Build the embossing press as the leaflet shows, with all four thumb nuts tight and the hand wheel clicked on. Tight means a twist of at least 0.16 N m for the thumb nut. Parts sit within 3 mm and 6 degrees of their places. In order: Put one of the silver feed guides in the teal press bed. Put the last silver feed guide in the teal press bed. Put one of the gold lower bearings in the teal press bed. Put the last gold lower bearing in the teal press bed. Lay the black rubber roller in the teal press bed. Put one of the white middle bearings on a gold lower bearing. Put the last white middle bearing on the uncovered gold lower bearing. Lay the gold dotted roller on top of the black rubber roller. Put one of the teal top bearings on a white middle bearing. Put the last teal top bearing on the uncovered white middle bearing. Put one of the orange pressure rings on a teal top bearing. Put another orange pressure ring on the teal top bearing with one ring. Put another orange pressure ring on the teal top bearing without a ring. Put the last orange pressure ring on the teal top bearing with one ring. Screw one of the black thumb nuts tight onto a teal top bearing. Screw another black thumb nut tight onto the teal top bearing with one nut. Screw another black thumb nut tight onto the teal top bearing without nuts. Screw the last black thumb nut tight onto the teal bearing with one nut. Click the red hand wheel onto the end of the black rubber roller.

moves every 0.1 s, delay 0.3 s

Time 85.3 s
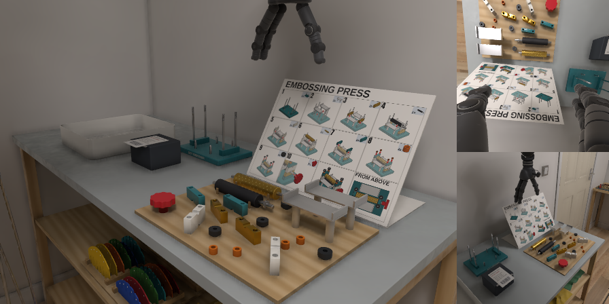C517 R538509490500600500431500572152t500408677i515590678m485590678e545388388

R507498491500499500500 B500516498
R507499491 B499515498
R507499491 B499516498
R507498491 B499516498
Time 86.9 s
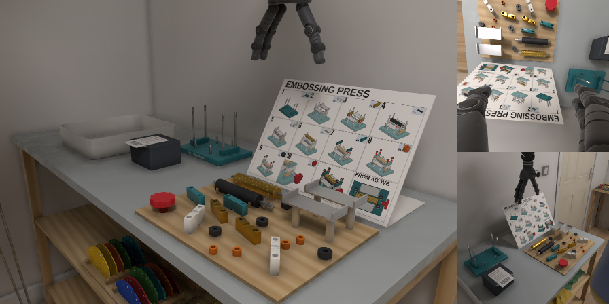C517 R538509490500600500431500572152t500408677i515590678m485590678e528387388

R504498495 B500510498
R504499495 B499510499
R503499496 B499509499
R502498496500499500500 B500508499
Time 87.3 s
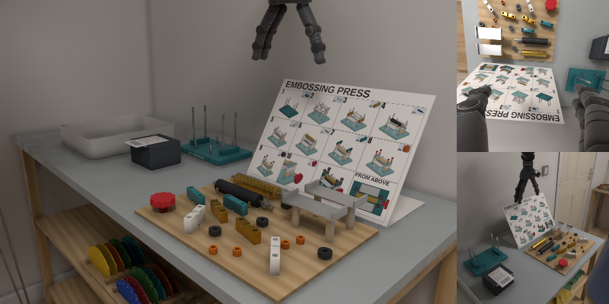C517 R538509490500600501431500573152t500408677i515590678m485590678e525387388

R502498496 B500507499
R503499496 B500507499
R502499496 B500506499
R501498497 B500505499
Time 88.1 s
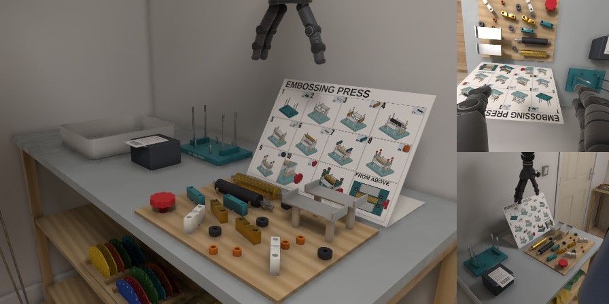C517 R538509490500600501431500572152t500408677i515590678m485590678e521388388

R500499499 B500502499
R499499499 B500502500
R499499499
hold
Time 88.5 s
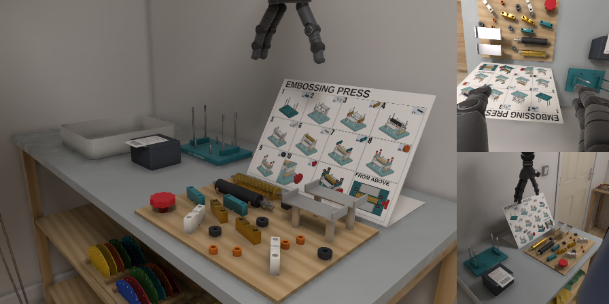C517 R538509490500600500431500573152t500408677i515590678m485590678e520388388

hold
R502509487501500499500t500507500i500493500m500493500
R506520473502500498500t500509501i500496501m500496501
R509527465503500497500t500508503i500494502m500494502
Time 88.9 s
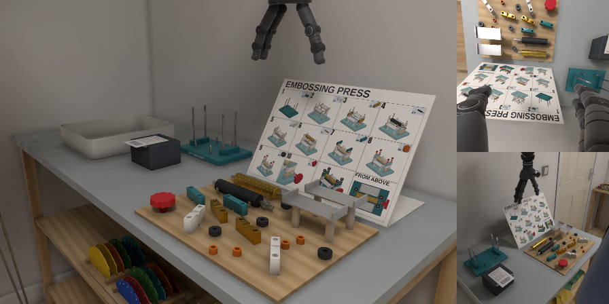C517 R538510490500600501431500573152t500408677i515590678m485590678e520388388

R510528463503500497500t500500499i500498499m500498499e500518465
R508529463502500497500t500501499e498516464
R508527464503500497500t500500498i500499499m500499499e497519465
R509528464503500497500t500503499i500496499m500496499e496520464
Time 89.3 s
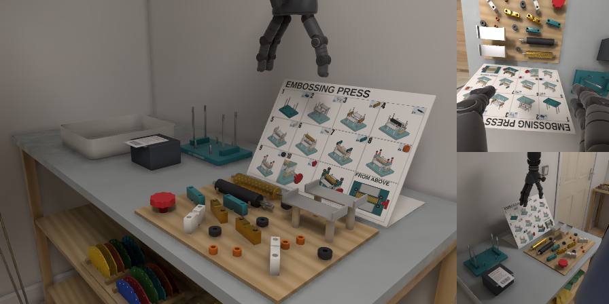C517 R542519478503600503431500573145t500417679i515584680m485584680e520395374

R510528463503500497500t500503500i500498500m500498500e495522464
R509529462503500497500t500513503i500490502m500490502e493533460
R509528463503501497500t500501500i500499500m500499500e491529460
R509529463502501497500t500505501i500494501m500494501e491524467
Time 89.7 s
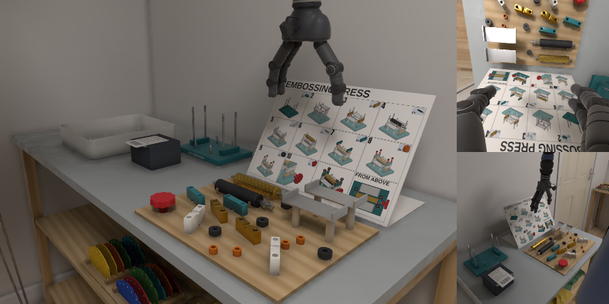C517 R547533462507599507431500572139t500418677i515580678m485580678e518402358

R510528464502500497500t500495498i500503499m500503499e490517469
R509530465502500497500
R508531467503500497500
R506531474503500496500
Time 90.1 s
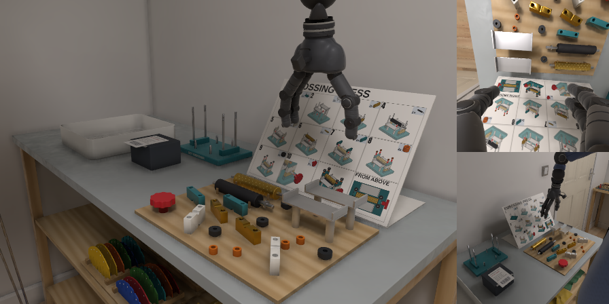C517 R552546445511599510431500573128t500424678i515575679m485575679e514412342

R503529482503500496500
R500517492
hold
hold
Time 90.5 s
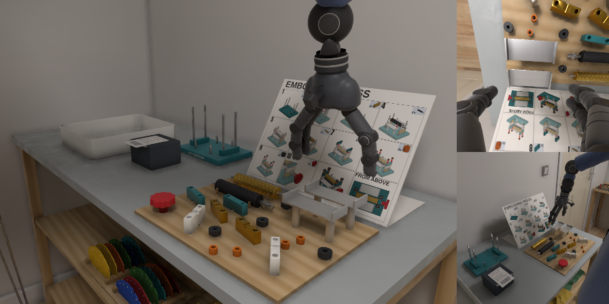C517 R556563431516598514431500573135t500420677i515578678m485578678e511420333

R498498500
hold
hold
R498497500
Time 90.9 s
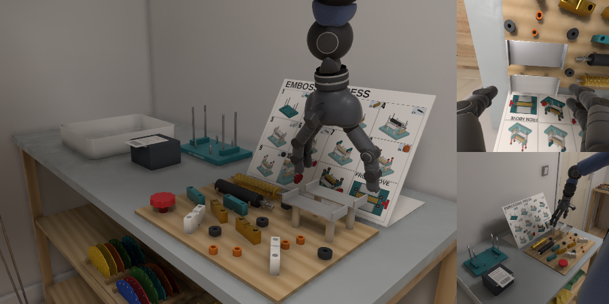C517 R556564431516598515431500573136t500420677i515578678m485578678e510421332

hold
R498497501
hold
hold
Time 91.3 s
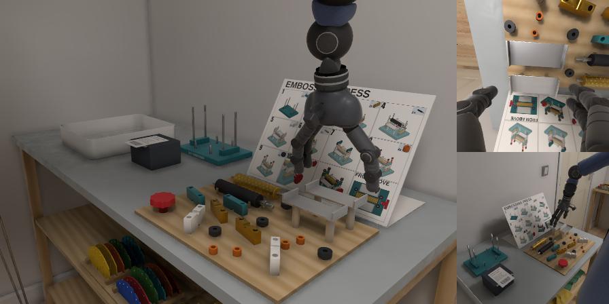C517 R556564431516597515431500573136t500420677i515578678m485578678e510421332

hold
R498507501
R498516502e502514505
R499519501e500519501
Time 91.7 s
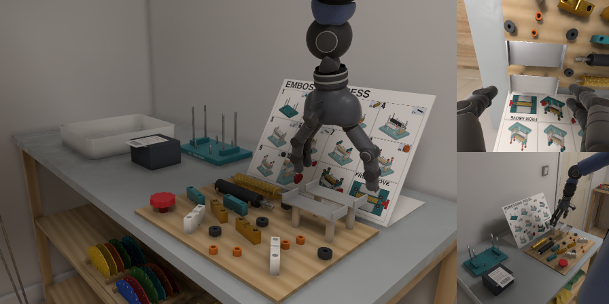C517 R556564431516597515431500573136t500420677i515578678m485578678e510420332

R499517500
R498513500
R498509501
hold
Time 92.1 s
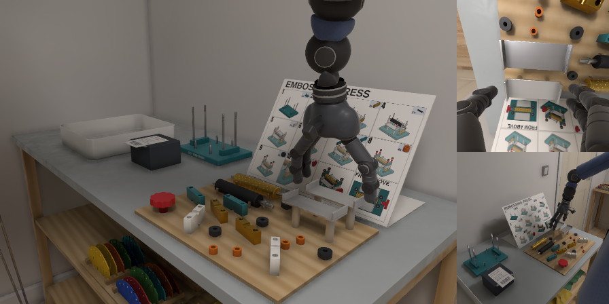C517 R556573431516598515431500573136t500420677i515578678m485578678e511426334

hold
R499498500
hold
Rt500507500i500497500m500497500
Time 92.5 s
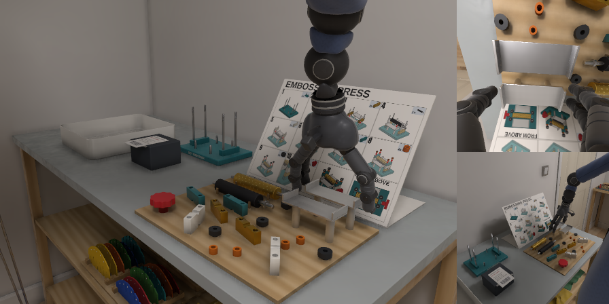C517 R556575431516598515431500573136t500420677i515578678m485578678e511428334

Rt500514500i500489500m500489500
Ri500489500m500489500
Ri500489500m500489500
Rt500492500i500501500m500501500
Rt500505502i500493501m500493501
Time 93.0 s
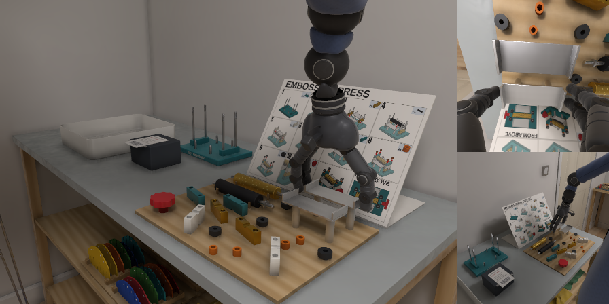C517 R556575431516598515431500573116t500431677i515570678m485570678e511428334

Rt500521502i500484501m500484501
Rt500536499i500471499m500471499
hold
Rt500534498i500471499m500471499
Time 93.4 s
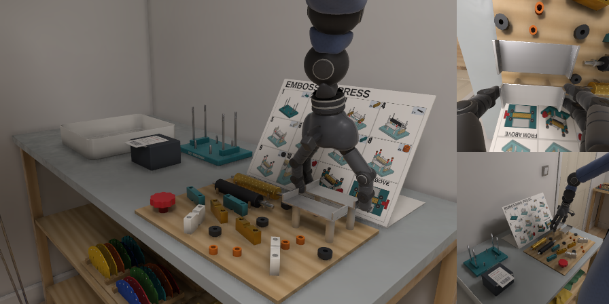C517 R556575431516597515431500573112t500431678i515565678m485565678e511428334

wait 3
R499486500
R498473501
R494467506
R488467515
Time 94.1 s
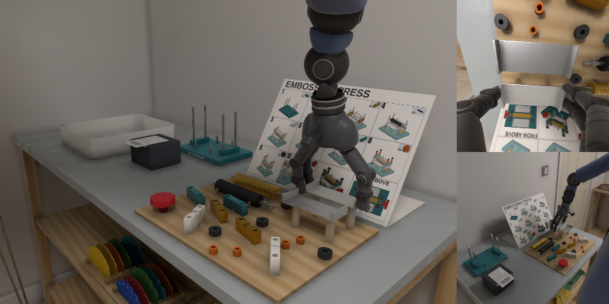C517 R556571431516597515431500573111t500431677i515565678m485565678e511427334

R480473527e506491511
R474480538500500500500e510495524
R470488543e512499529
R468493543e513499532
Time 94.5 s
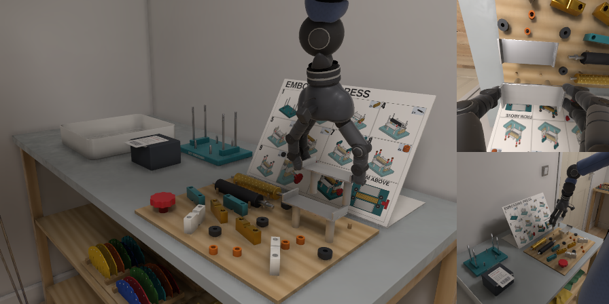C517 R551560438517597516431500573111t500431677i515565678m485565678e511423333

R468496542
R468496542
R468497543
R468498543500501500500e511502542
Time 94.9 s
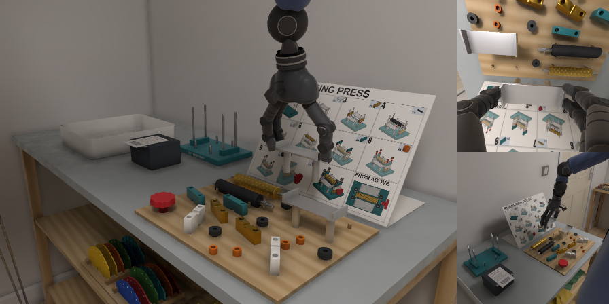C517 R536557459517597515432500573111t500431677i515565678m485565678e516422348

R468498543e509502544
R468497544e507505545
R468498543e506504545
R468497543
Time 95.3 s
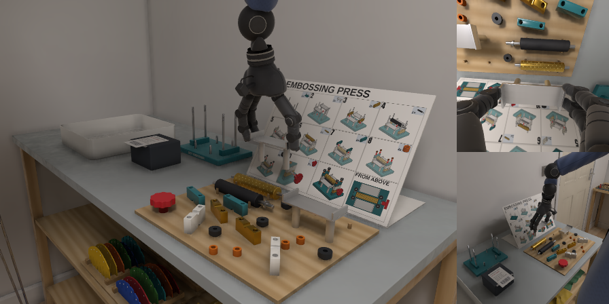C517 R523556478517597515432500574111t500431677i515565678m485565678e521423367

R468497542
R468497542e500506547
R468497543e499503548
R468498543500500500500e497503549
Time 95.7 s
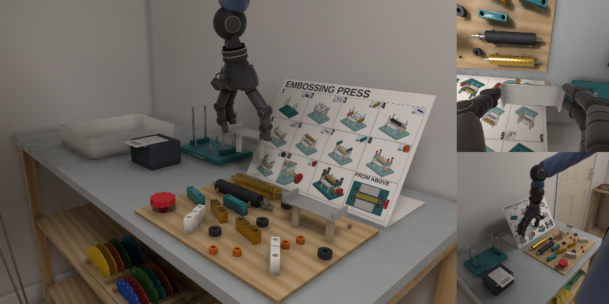C517 R509556497517597515432500574111t500431677i515565678m485565678e523425388

R468498543
R469497542
R468497542e490507548
R468498543e488503550
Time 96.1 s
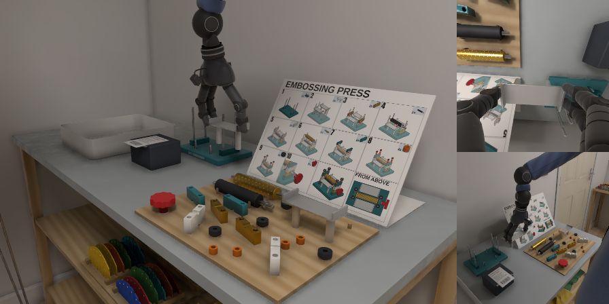C517 R497556514517597515432500574111t500431677i515565678m485565678e521426412

R468500543
R469502542500501500500
R474510534
R481515524
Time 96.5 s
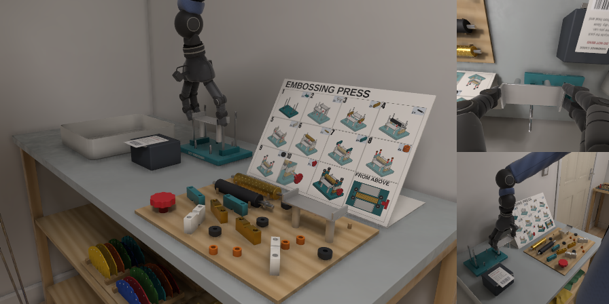C517 R483556533517597515432500574111t500431677i515565678m485565678e516428434

R489510512
R496502503
hold
hold
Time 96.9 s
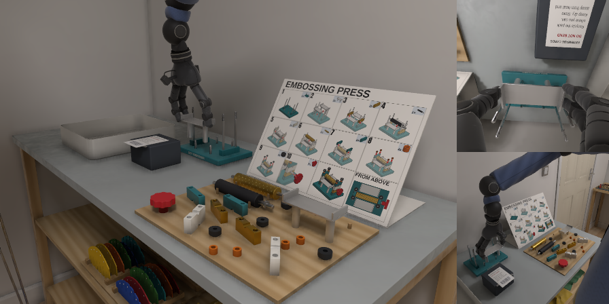C517 R475561545517598514433500574111t500431677i515565678m485565678e510434447

R499498501
R500499503
R502500504e499500502
R503500504e499500502
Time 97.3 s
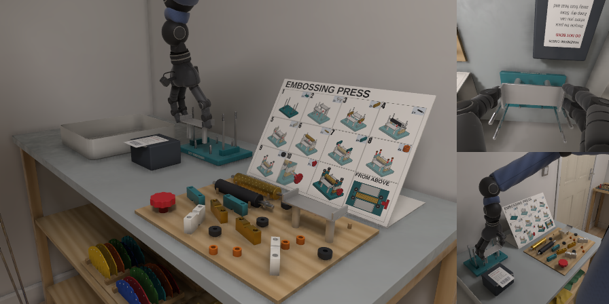C517 R475561545517597515433500574111t500431677i515565678m485565678e510434447

R503499503e500500500
R502499503
R502499504
R502500504
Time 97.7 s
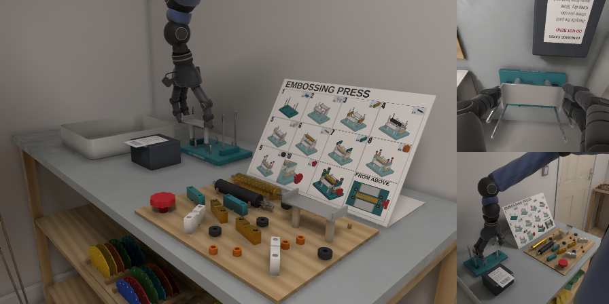C517 R477562546517598515433500574111t500431677i515565678m485565678e510434447

R502500504500500501500
R503500504
R503500503
R500501502
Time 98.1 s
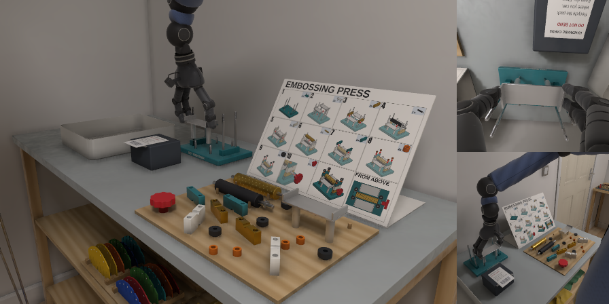C517 R478563548516598515433500574111t500431677i515565678m485565678e510434448

R499503501
R499504500
R499504500
R499504500
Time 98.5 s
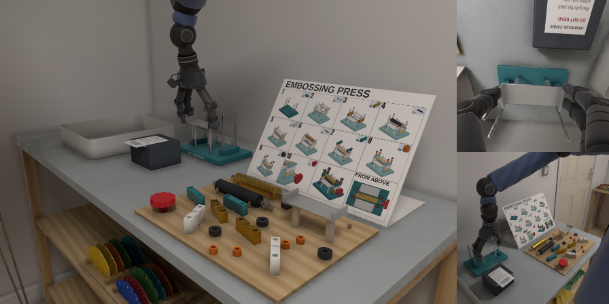C517 R479564549515598515433499574111t500431677i515565678m485565678e509435448

R498504500
R498503500
R498503500
R498504500
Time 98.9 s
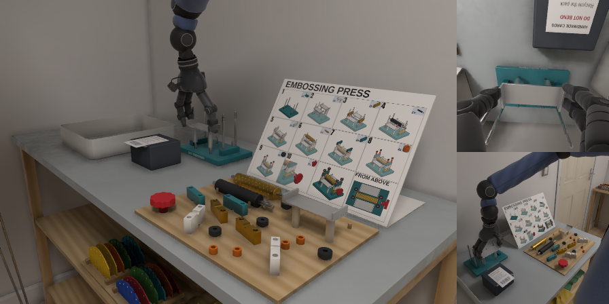C517 R479567549516598515433499574111t500431677i515565678m485565678e509437448

R499505500
R498504500
R498504500
R498504500
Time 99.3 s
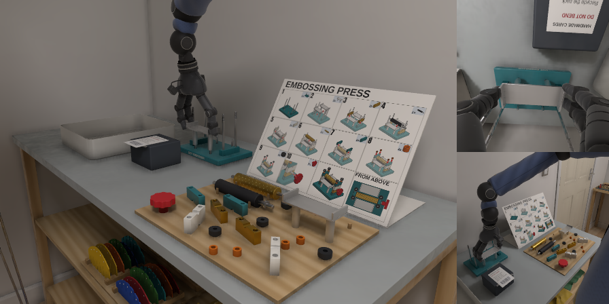C517 R479569549516598515433500574111t500431677i515565678m485565678e509439448

R498504500
R499502500
R499500500
hold
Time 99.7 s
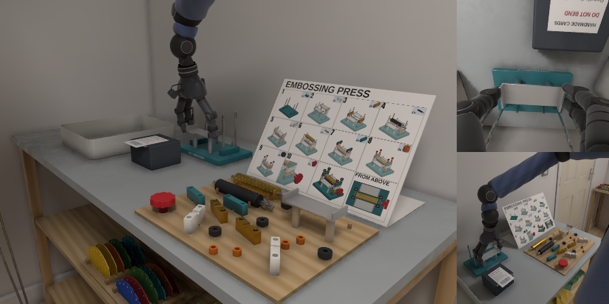C517 R479572549516598515433500574111t500431677i515565678m485565678e508440449

hold
R499499500499500500500t500517501i500486501m500486501
Rt500499500i500500501m500500501
Rt500499500i500501500m500501500
Rt500498500i500502500m500502500
Rt500497500i500503500m500503500
